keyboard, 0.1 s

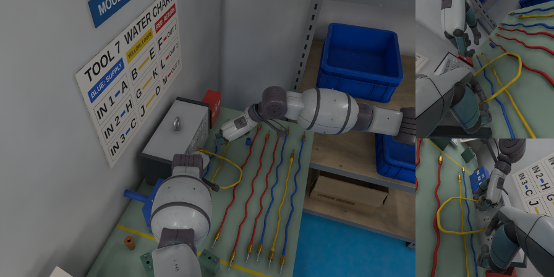R 73 852 790, -19 89 42, -91 0 -41, 12, tips 24 35 133, 26 81 135, 9 55 93. L -56 919 661, -24 97 9, -33 0 -94, 0, tips 27 -43 133, 28 -67 136, 9 -54 80. Base. Camera 961, 0 73 68, 100 0 0

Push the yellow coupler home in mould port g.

L> a4 r1 w2
